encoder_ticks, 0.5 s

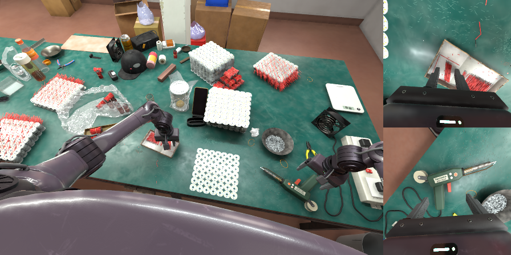R joints 10 45 -7 75 -82 -44 116, 420 -425 857, 0 0 -100, 61 80 0, 93. L joints 31 24 -44 56 -61 -46 100, 487 209 767, 0 0 -100, -23 97 0, 36. Torso joints 870. Base. Head 12 58. Camera 123 13 1567, 52 11 -85, 21 -98 0
2159,2556,1971,2905,1114,1544,3369,93,2403,2322,1546,2682,1351,1528,3188,36,870,0,0,2048,2185,2707

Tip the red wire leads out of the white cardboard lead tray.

2162,2555,1970,2902,1114,1543,3369,93,2405,2317,1541,2669,1363,1532,3178,36,870,0,0,2048,2184,2707
